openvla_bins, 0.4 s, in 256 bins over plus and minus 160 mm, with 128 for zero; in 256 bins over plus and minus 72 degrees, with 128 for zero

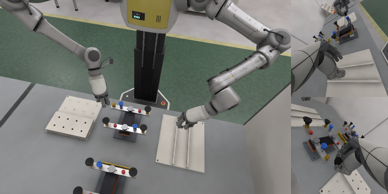R -207 18 874, -5 59 80, 29 78 -56, 24, tips 15 30 134, 25 70 135, 6 70 135, -11 47 60. L 200 130 824, -5 60 80, 98 -11 15, 40, tips 14 -23 134, 26 -79 135, 7 -79 135, -11 -43 71. Base. Camera 860, 5 -60 -80

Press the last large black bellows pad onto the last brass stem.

154 119 117 126 143 147 22 127 128 128 128 128 128 128 128 128 128 128 128 128 128 128 128 128 128 97 128 128 128 128 128 128 128 128 128 128 128 128 128 128 128
